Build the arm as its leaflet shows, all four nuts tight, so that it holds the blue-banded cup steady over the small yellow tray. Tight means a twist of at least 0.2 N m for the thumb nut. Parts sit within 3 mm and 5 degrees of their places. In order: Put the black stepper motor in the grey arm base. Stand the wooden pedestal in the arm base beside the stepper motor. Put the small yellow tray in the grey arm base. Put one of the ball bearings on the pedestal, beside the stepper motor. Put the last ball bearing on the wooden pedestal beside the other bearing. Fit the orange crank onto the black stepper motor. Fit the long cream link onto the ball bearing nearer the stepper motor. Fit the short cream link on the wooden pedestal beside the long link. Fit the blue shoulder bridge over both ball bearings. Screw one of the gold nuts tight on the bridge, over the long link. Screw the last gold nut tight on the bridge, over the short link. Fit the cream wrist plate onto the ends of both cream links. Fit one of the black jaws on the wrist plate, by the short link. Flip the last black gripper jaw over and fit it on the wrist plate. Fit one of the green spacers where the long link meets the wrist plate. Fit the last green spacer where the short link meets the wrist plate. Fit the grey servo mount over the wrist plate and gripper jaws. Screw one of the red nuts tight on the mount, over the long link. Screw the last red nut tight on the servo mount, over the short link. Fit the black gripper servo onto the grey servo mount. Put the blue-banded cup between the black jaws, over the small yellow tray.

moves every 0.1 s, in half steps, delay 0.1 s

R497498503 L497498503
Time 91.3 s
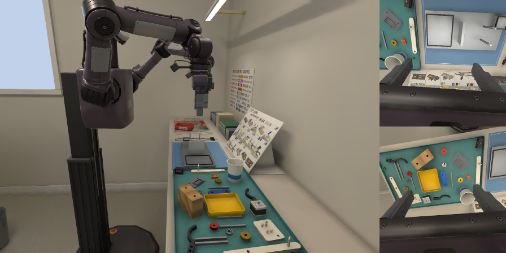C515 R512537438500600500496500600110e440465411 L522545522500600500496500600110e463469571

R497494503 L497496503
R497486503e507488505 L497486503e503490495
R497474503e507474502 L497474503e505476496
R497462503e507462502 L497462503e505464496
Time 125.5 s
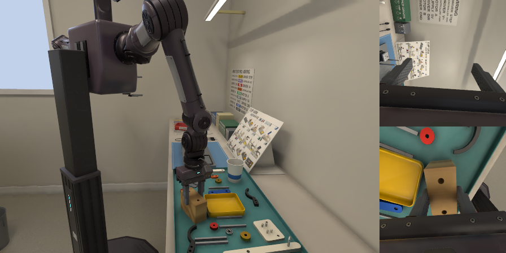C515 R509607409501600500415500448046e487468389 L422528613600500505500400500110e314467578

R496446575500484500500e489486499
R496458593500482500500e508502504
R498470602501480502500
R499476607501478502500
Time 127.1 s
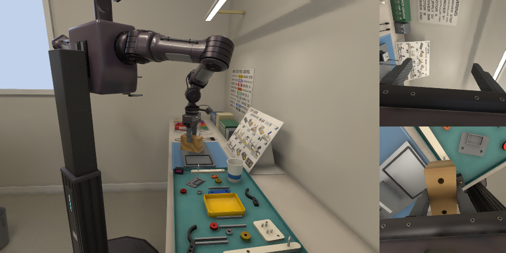C515 R507582495500600500459500409046e526488428 L421527613600500505500400500110e314467578

R496484606502478499500e527486620
R496484606503478500500e517466620
R497484605503478500500e506462616
R499486604500478500500
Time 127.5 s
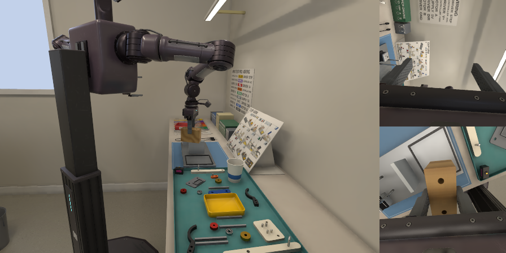C515 R506579519500600500475500403046e532485454 L421528613600500505500400500110e314467578

R497486605500478500500e487480611
R496486606502478499500e479476607
R499486607502478499500e474482601
R499488604503480500500e467492596
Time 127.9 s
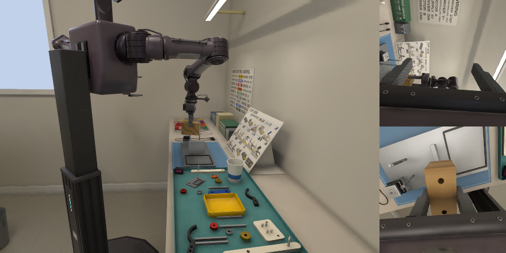C515 R505576543500600500492500400046e529480478 L421527613600500505500400500110e314467578

R497492598503480500500e456488592 Le504500505
R498502577502484499500e459484577
R499510550502490499500e466498553 Le497510497
R500506523503494500500
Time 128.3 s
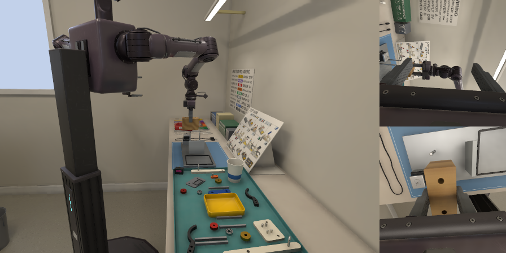C515 R505575564500600499506500400046e520477498 L421528613600500505500400501110e315466578

hold
R502496496
hold
R503500497
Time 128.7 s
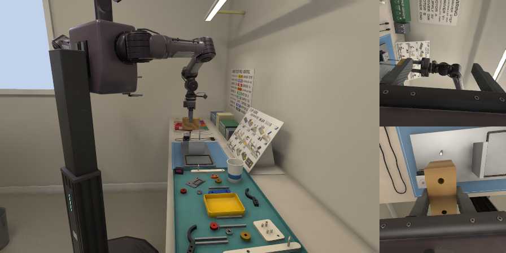C515 R505576568500600501509501400046e518477500 L421527613600500505500400500110e314467578

R517506499
R532512498497502500500
R535516495
R529516497
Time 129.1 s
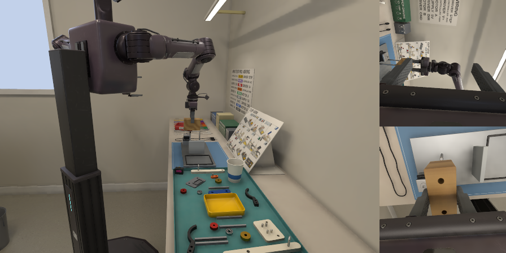C515 R508578568500600500509500400046e518478501 L421528613600500505500400501110e314467578

R516514497
R505510496
R499506496
hold
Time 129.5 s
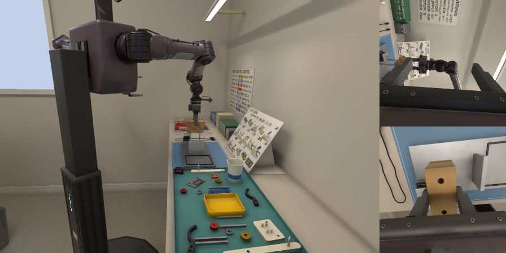C515 R512582568500600499508499400046e518480501 L421528613600500505500400500110e314467578

hold
hold
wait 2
R501496494
R502496493
